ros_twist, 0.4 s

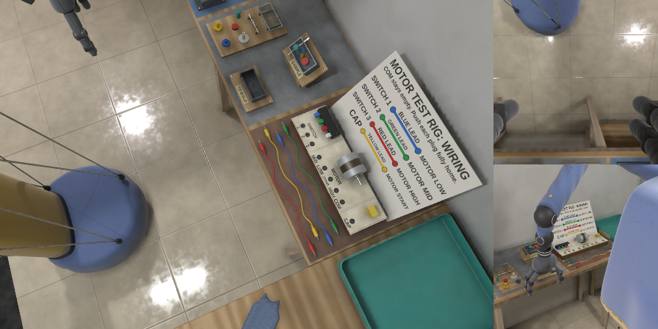R 488 227 282, 4 0 -100, 6 100 1, 134, tips 0 -80 177, 15 77 178, -15 77 178. Base. Camera 654 -548 1081, 11 27 -96, 92 -39 0

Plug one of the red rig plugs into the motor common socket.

twist: {linear: {x: 0.115, y: -0.213, z: -0.043}, angular: {x: 0.03, y: -0.15, z: -0.25}}
gripper: {position: 0.108}
thumb: {thumb_x: 0.000, thumb_y: 0.022, thumb_z: 0.001}
index: {index_x: 0.000, index_y: -0.041, index_z: 0.001}
middle: {middle_x: 0.000, middle_y: -0.041, middle_z: 0.001}
cmd_vel: {linear: {x: 0.000, y: 0.000}, angular: {z: 0.000}}
